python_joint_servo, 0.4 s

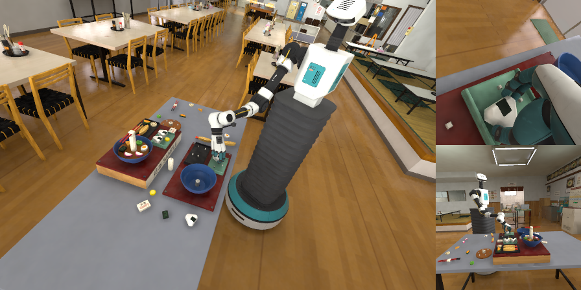R joints 28 1 67 34 -77 -65, 534 -149 813, 0 0 -100, 47 88 0, 42, tips 16 18 124, 24 75 125, 6 75 125, -10 43 56, -22 41 51. Torso joints 438. Base. Camera 1221 339 1602, -62 -46 -64, -70 70 17
arm.servo_j([0.480, 0.024, 1.164, 0.595, -1.344, -1.140])
arm.gripper.move(0.042)
arm.move_thumb(0.016, 0.018, 0.124)
arm.move_index(0.024, 0.075, 0.125)
arm.move_middle(0.006, 0.075, 0.125)
arm.move_ring(-0.010, 0.043, 0.056)
arm.move_little(-0.022, 0.041, 0.051)
torso.move(0.438)
base.move(0.000, 0.000, 0.000)

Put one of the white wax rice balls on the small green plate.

arm.servo_j([0.490, 0.025, 1.115, 0.602, -1.312, -1.162])
arm.gripper.move(0.027)
arm.move_thumb(0.016, 0.037, 0.121)
arm.move_index(0.023, 0.065, 0.124)
arm.move_middle(0.006, 0.066, 0.123)
arm.move_ring(-0.011, 0.043, 0.055)
arm.move_little(-0.021, 0.041, 0.051)
